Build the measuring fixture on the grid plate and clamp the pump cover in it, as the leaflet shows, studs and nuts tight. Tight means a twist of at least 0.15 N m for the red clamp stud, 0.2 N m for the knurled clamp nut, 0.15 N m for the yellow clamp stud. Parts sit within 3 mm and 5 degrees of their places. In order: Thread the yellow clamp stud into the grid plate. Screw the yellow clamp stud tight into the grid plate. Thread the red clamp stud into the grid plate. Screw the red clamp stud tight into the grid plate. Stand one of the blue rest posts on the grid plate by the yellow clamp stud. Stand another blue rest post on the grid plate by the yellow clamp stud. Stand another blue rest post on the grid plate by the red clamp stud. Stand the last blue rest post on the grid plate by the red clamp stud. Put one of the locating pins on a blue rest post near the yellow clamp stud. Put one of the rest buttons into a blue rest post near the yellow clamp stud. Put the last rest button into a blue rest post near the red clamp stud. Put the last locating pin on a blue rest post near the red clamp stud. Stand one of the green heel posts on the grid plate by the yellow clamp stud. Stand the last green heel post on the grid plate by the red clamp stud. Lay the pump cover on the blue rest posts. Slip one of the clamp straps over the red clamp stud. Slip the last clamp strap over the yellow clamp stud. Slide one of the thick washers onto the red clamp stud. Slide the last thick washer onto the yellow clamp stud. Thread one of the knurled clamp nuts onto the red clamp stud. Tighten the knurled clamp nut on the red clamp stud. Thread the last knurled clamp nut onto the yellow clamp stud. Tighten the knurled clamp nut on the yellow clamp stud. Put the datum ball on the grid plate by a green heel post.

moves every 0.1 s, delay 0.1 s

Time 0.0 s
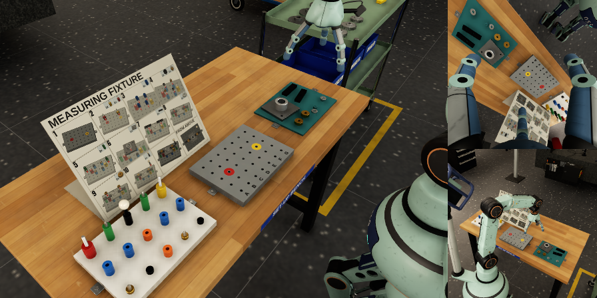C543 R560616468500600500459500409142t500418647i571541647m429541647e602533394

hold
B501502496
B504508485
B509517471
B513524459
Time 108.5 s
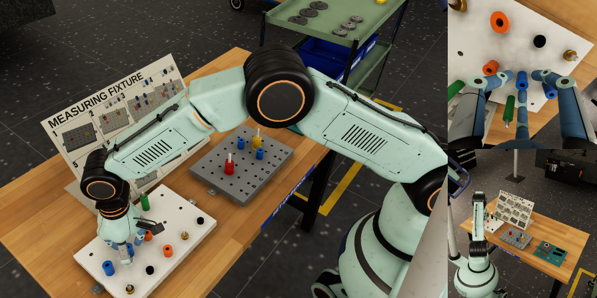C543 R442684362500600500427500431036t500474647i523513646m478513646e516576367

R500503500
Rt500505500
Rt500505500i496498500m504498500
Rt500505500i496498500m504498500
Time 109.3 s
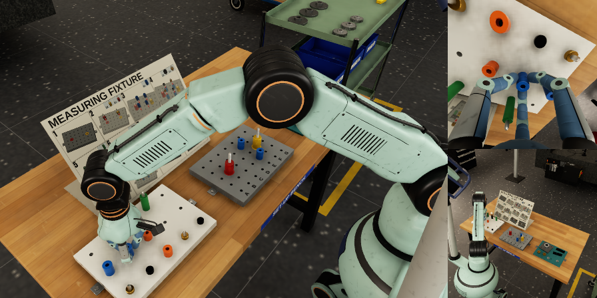C543 R442684362500600500427500431019t500483647i515509647m485509647e516576367

R500500500t500505497i495497497m506497497
R500497500t500509496i491495495m509494495
R500492500t500510496i489494495m511493494
R500486500t500509496
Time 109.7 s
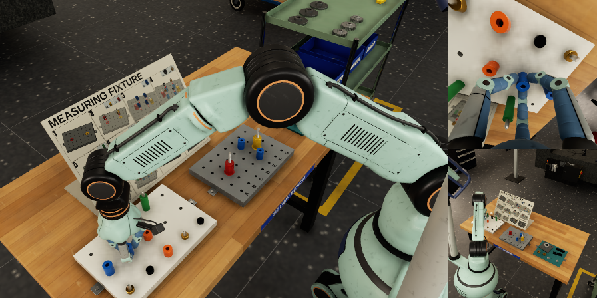C543 R442683362500600500427500431017t500485646i515509646m486509647e517576367

R501481501i490494495
R506476508
R513473518
R521478530499504500500
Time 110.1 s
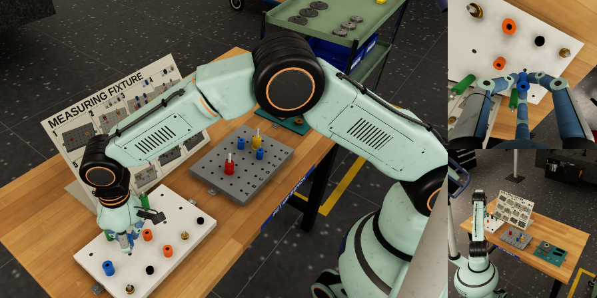C543 R444675364499600500427500431016t500485646i515509646m486509646e519571367

R527486539499508499500
R530491543500511499500
R531493544500513499500
R533495544500515499500
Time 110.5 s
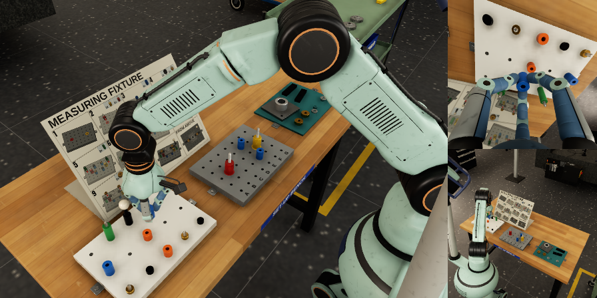C543 R456669381499600499419499441016t500485646i515509646m486509646e528561375

R532497543501516500500
R531497544501517500500
R531496544500518499500
R531496544500518499500
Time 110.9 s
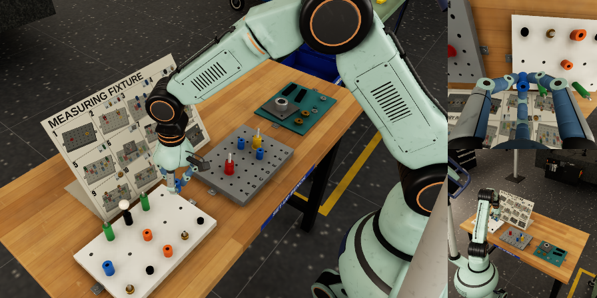C543 R472667402499600499406499466016t500485646i515509646m486509646e540553385

R531497543500517499500
R531497543501516499500
R531499544501515499500
R531502544500513500500
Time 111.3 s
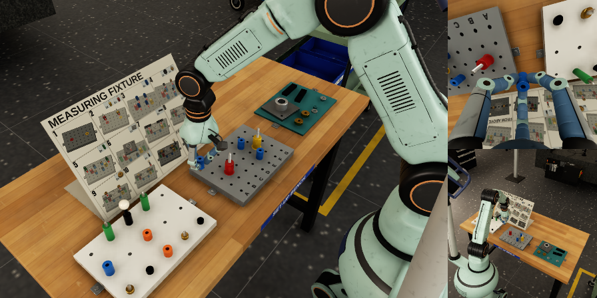C543 R484666418500600500401500487016t500485646i515509646m486509646e546550390

R530507542500510500500
R528515539501506499500
R526523535501503499500
R517527523
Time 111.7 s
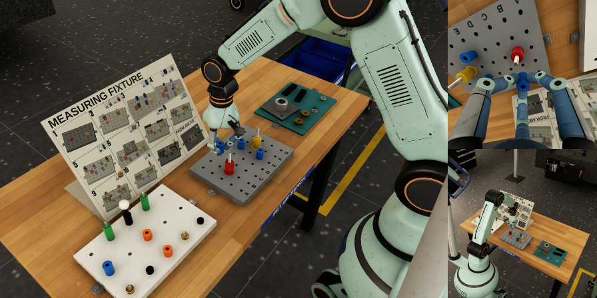C543 R497671436500600499400500500016t500485646i515509646m486509646e550550398

R508525510
R503518503
R500508500
hold
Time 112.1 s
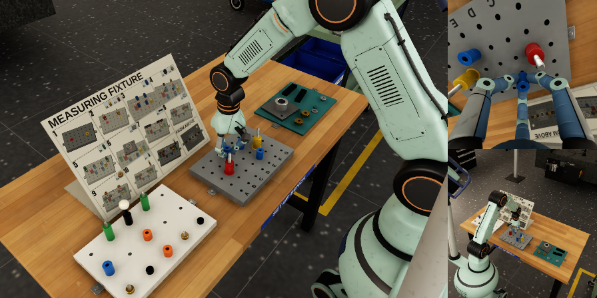C543 R501680440500600500400500501016t500485646i515509646m486509646e548554403

R500501500
hold
hold
Ri489495494m510492494
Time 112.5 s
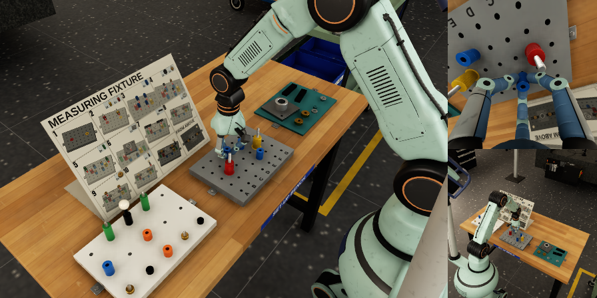C543 R501680440500600500400500501016t500485646i515509646m486509646e548555404

hold
hold
hold
hold
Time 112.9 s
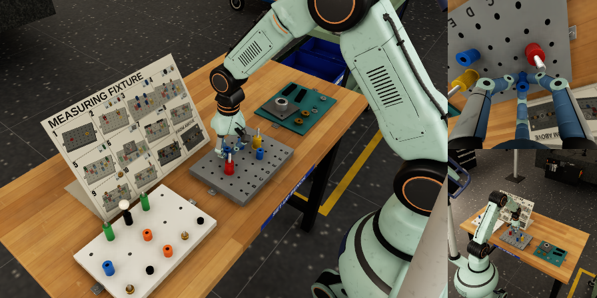C543 R501680440500600500400500501016t500485646i514509646m485508646e548555404

R500502500
R500504500
R500505500i491494495m511493494
R500506500
R500506500
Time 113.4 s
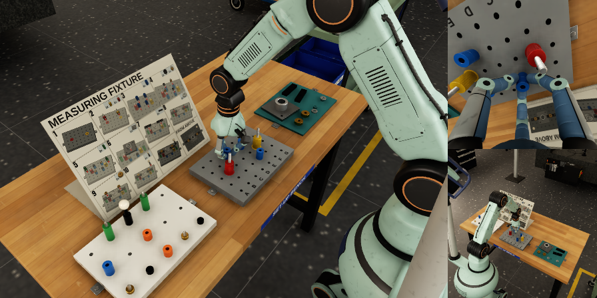C543 R501682440500600500400500501016t500485647i514509646m485508646e547556404

R500506500
R500505500
R500505500
hold
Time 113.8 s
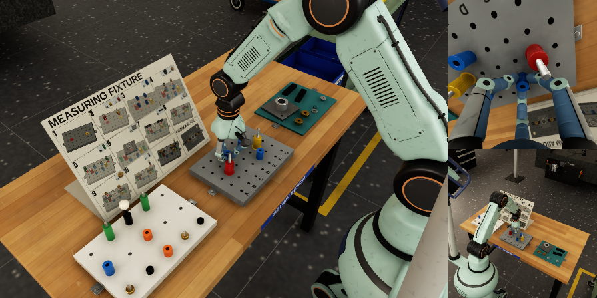C543 R501684440500600500400500501016t500484647i514508646m486508646e546557405

hold
Rt500506497i493496497m508495496
R500501500t500502499i497499499m503498499
R500500500t500499500i501501500m499501500
R500498500t500497500i503502500m497502500
R499489499t500495500i504502500m496502500
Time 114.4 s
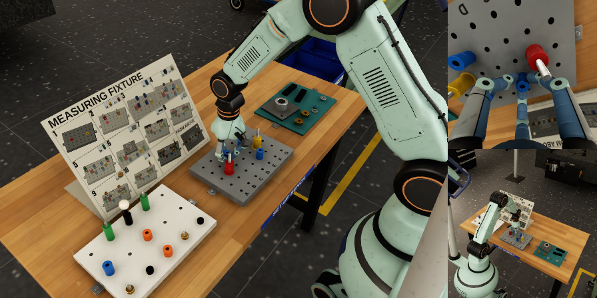C543 R501684440500600500400500501018t500483647i515509646m485508646e546556405

R498478498t500490500i508504500m492505500
R493466490t500493500i505503500m494504500
R486460481
R478466470500499500500i501501501m499501500
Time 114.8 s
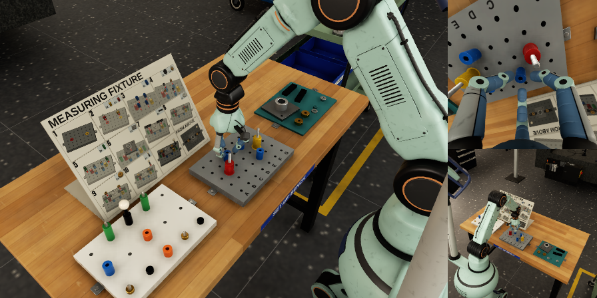C543 R500675439500600500400500501034t500475647i521512646m478512646e549552401

R472477462500498500500
R469489458499497500500
R468496455499497500500
R467501455499496500500
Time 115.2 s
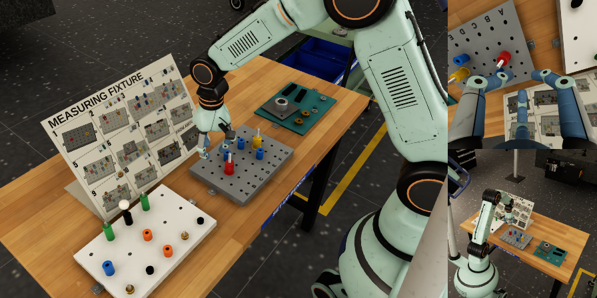C543 R486664421500600500400500497036t500474647i523513647m477513646e548549390

R466502456500495500500
R467502456500495500500
R467502455499496501500
R468502456499496501500
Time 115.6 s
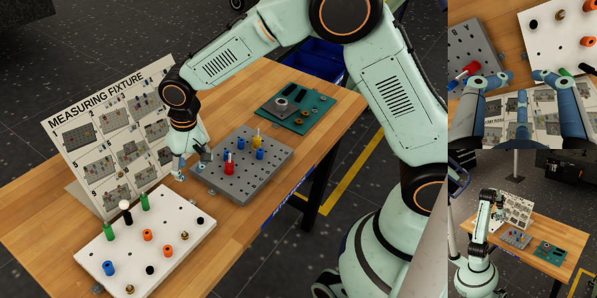C543 R473665404501600501400501491036t500474647i523513647m477513646e541552385

R467501455499495501500
R468501456500495500500
R468502456500495500500
R467503456499496501500
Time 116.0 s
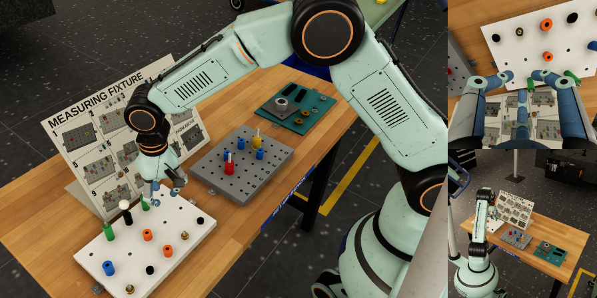C543 R459665385500600500401500485036t500474647i523513647m477513646e532557378

R466505456499496501500
R468508457
R469513456500497501500
R471520460
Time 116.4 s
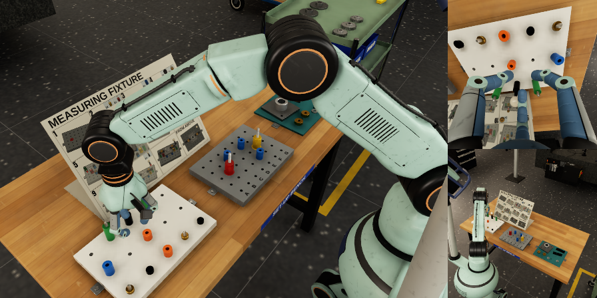C543 R443668364500600500402500479036t500474647i523513647m477513646e520571367

R474527465
R483530478
R492529489
R498518497
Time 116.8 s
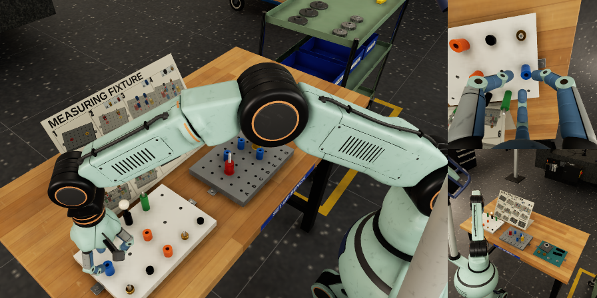C543 R433680351500600500403500478036t500474647i523513647m477513646e512584361

R500509499
hold
hold
hold
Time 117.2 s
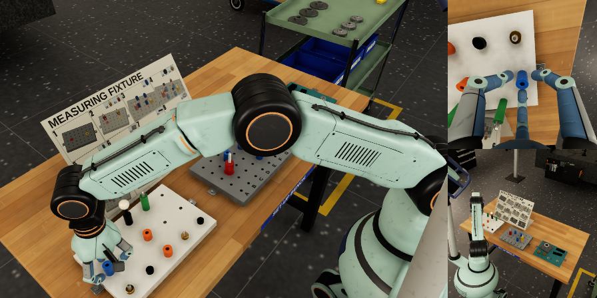C543 R433683350500600500403500478036t500474647i523513647m477513646e512585360

R500502500t500505500i495497500m504498500
R500504500500500499500
Rt500505500i495497500
R500502500t500505500i495497499m504498500
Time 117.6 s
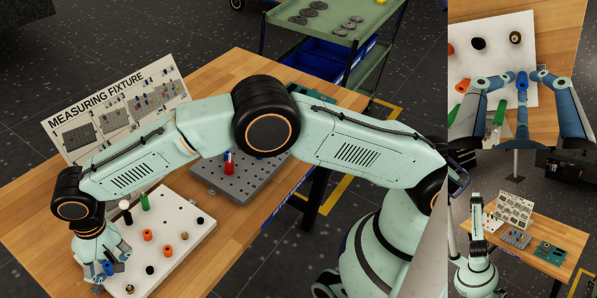C543 R433684350500600500403500478027t500479647i518511647m481511646e511586360

Rt500505500i495497499m504498500
Rt500505500i495497500m504498500
Rt500505500m504498500
Rt500500499i501500500m504498500
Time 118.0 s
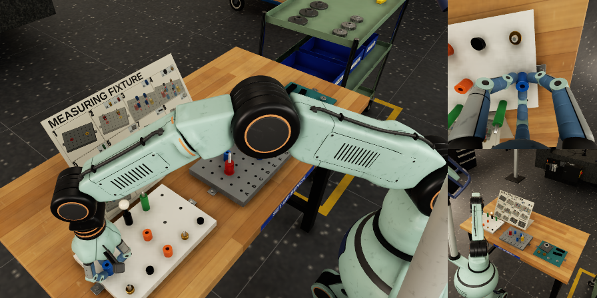C543 R433684350500600500403500478019t500483647i515509647m484509647e511586360

Rt500503498i497498498m501499499
R500500500t500506497i492495496m505497497
R500496500t500508497i490494495m507496496
R500492500
R500486500
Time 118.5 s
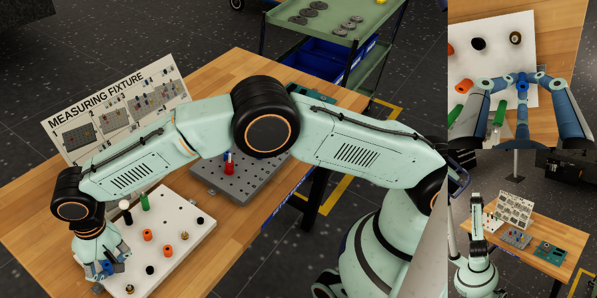C543 R433684350500600500403500478017t500484646i514508647m485509646e511586360

R501480501
R505473505
R512470512
R522472522
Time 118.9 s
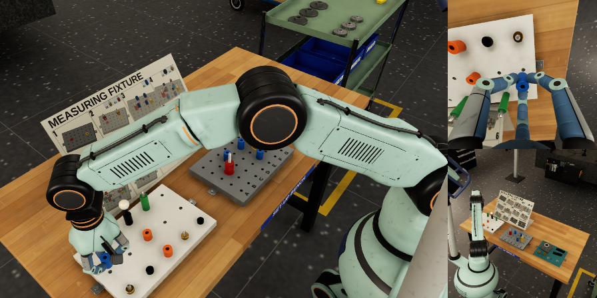C543 R434676351500600500403500478017t500484646i514508647m485509646e514581361

R531477530m508495496
R535482535500499500500
R536487536t500508497i490494495m509494496
R536493536500499499500i489493494m510494495
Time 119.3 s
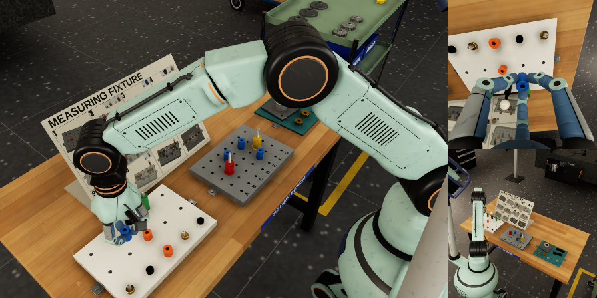C543 R446665363499600500403499477017t500484646i514508647m485509646e524565368

R537496537500498499500t500509496i488493494
R537497537
R536497536500499499500
R536497537500498499500
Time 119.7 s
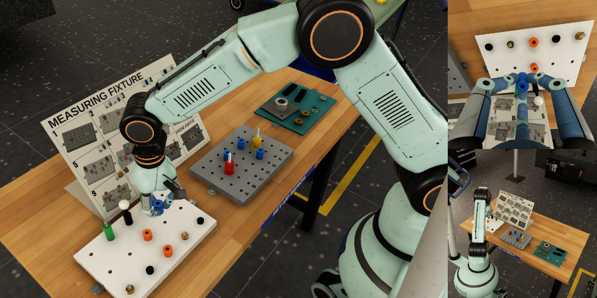C543 R462663379499600500403499475016t500484647i514508647m486509646e536554375

R537497538
R537498537501499499500t500508497i490493495m509494495
R536498536501498499500t500509496i489493494m510494494
R536499536
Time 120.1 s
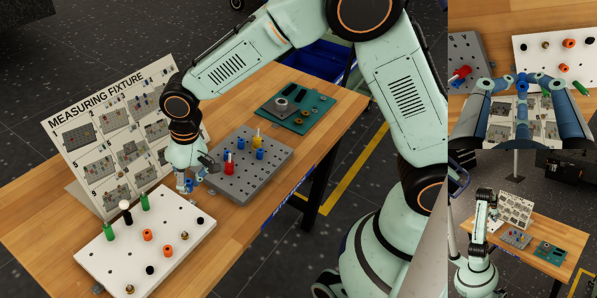C543 R481662397500600500404500472016t500484647i514508647m486509646e549545382

R536500536500499500500m510494495
R536501537500499499500i488493494
R536503536501499499500
R537508536501499499500
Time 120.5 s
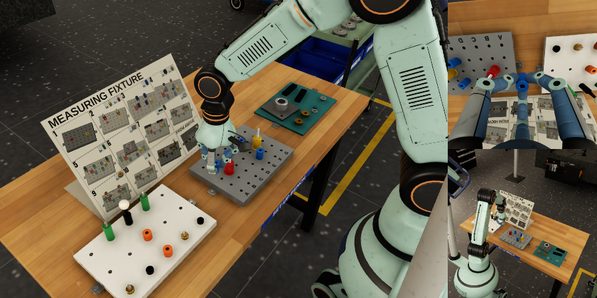C543 R497662412500600499405500470016t500484647i514508647m486509646e558542387

R535513535
R532522532
R526530526
R516531516
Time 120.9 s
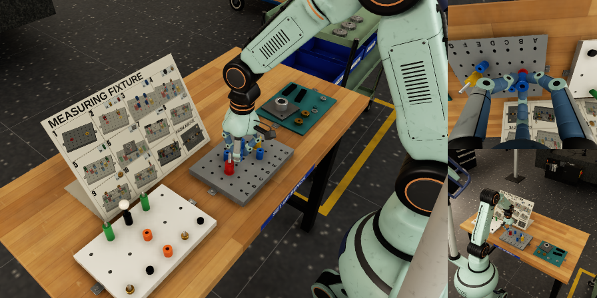C543 R512670426500600499405500469016t500484647i514508647m486509646e559544394

R506527506
R502517502
R500508500
Rt500508497i490495495m508494496
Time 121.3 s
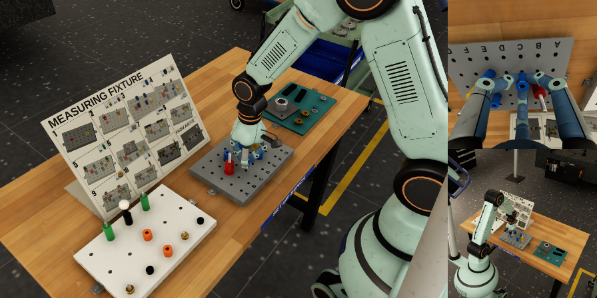C543 R514679429500600500405500470016t500484647i514508647m486509646e555547398

R500501500t500506497i492496496m506495497
R500500500
Ri492495496
hold
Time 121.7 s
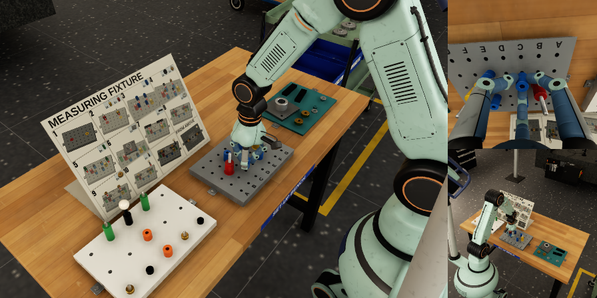C543 R514680429500600500405500470017t500484647i514508647m485508646e555547398

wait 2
R501501500
R501502500
R501504500
R501504500
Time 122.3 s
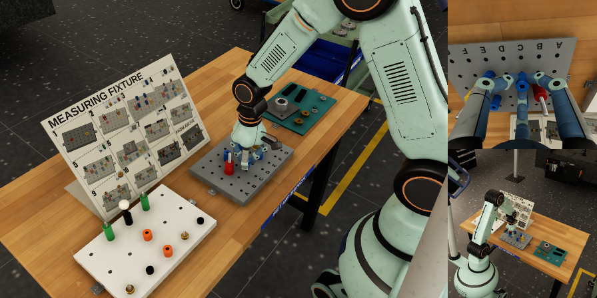C543 R515680429500600500405500470017t500484647i514508647m485508646e555547398

R500505500
R500505500
R500505500
R500504500m508496496
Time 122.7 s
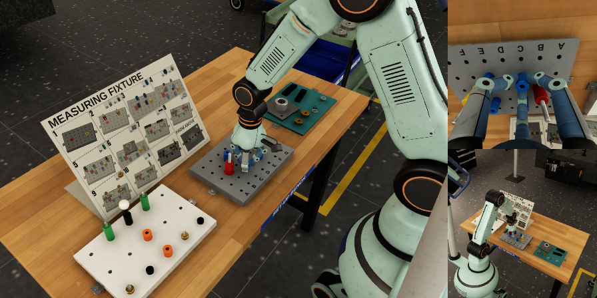C543 R515682429500600500405500470017t500484647i514508647m485508646e553549399

R499504500
R499505500
R499505500
R500504500
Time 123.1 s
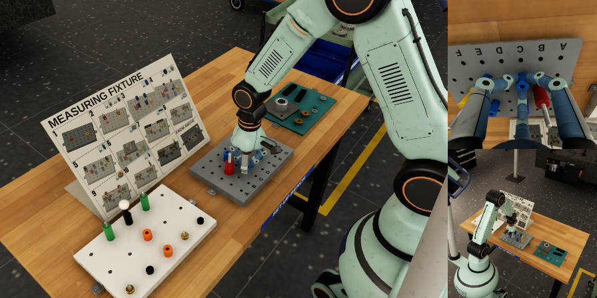C543 R515684429500600500405500470016t500484646i514508647m485509646e553549399

Rt500508497i491494496m509495496
Rt500509497i490494495
R500500500t500509496i489494494m510494495
hold
hold
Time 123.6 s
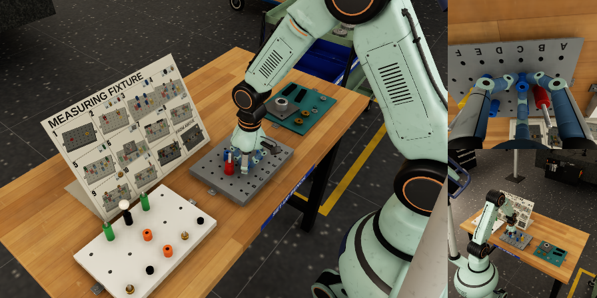C543 R515684429500600500405500470016t500484647i513508646m485509646e553549399

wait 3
Rt500506498i493496497m507496497
R500500500t500501499i498499499m502499499
R500499500t500498500i501501500m499501500
R500496500t500496500i503502500m497502500
R499488500t500493500i506504500m494503500
R498479498t500492500i508504500m493504500
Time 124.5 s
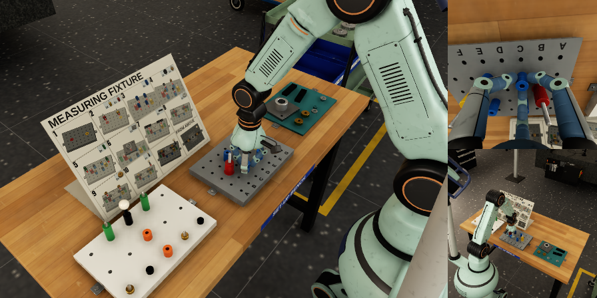C543 R514682429500600500405500470024t500480647i516510647m482511646e554548398

R495468492t500495500i506503500m496502500
R490460485
R482464474500499500500
R475476465
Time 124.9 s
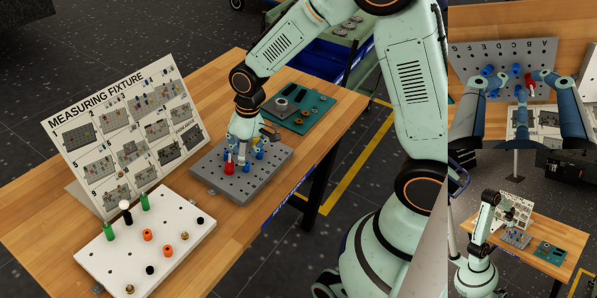C543 R510667423500600501405500469035t500475647i522513647m478513646e560542390

R471490460499499500500
R470500458
R470506458499499500500
R470508458
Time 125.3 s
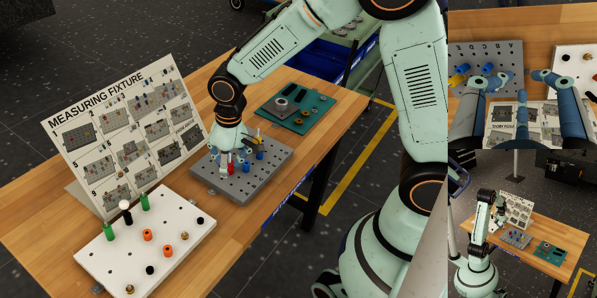C543 R498665407500600500405501468035t500475647i522513647m478513646e558541385

R471510459499499501500
R471512459
R471515459500499501500
R472519461
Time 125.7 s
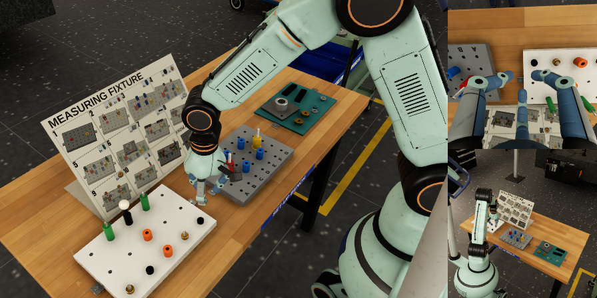C543 R484670387500600501406500467035t500475647i522513647m478513646e546547379

R474525464
R477530468
R486530480
R494526491
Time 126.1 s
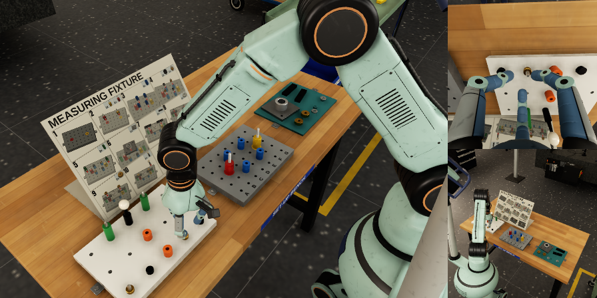C543 R474682374500600501406501466035t500475647i522513647m478513646e533556374

R498516497
R500508500
hold
R500501500
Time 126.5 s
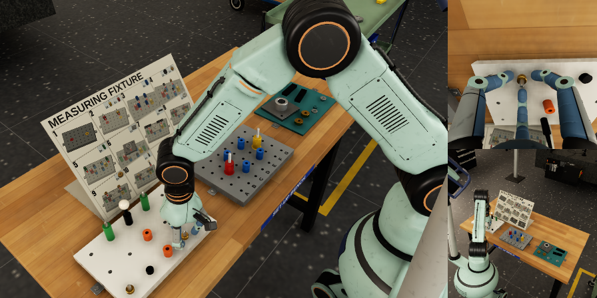C543 R474687373500600500406500466035t500475647i522513647m478513646e531558374

hold
R500500500
Rt500505500i496498500m503498500
R501501500
R501503500t500505500i496497500m503498500
R501503500t500505500i495497500m504498500
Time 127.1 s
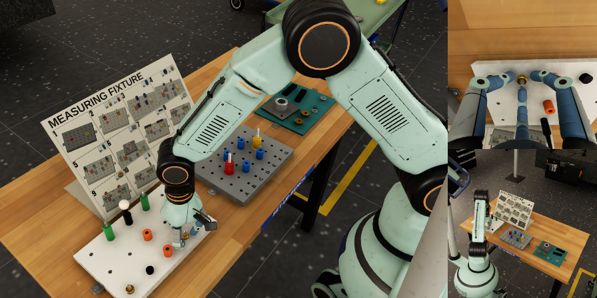C543 R474687373500600500406500466028t500479647i519511647m480511646e531559374

Rt500505500
Rt500505500i496498500m504498500
Rt500505500i496497500m504498500
Rt500505500i496498500m504498500
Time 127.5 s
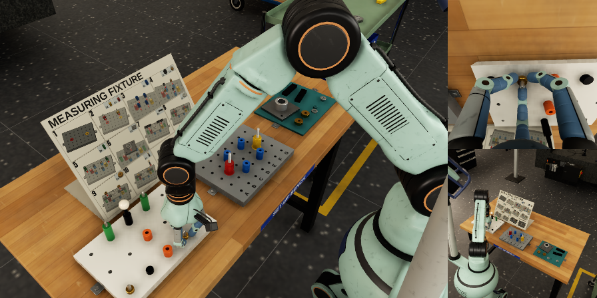C543 R474687373500600500406500466018t500484647i515509647m484509646e531558374

Rt500499500i496498500m504498500
Rt500502499i498499499m502499499
R500503500t500505497i494496496m506496496
Rt500509496i490495495m509495495
R500502500t500510495i489494494m510494494
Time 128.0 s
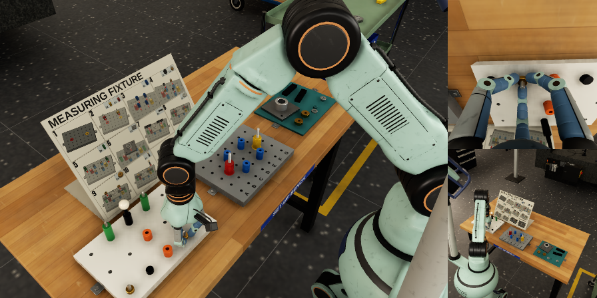C543 R474687373500600500406500466014t500486646i513507646m486508646e531559374

R500498500t500509496
R500494500
R500488500
R500482501
